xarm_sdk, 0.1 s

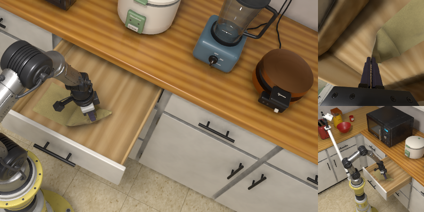R 315 -91 801, 16 -19 -97, 71 70 -2, 2. Camera -218 -306 1871, 55 2 -84, 38 -89 23
arm.set_servo_cartesian([315.2, -90.7, 801.2, -178.5, 14.1, 135.2])
arm.set_gripper_position(21)

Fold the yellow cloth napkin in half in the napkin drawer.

arm.set_servo_cartesian([305.7, -104.6, 794.2, -183.5, 11.3, 127.7])
arm.set_gripper_position(2)
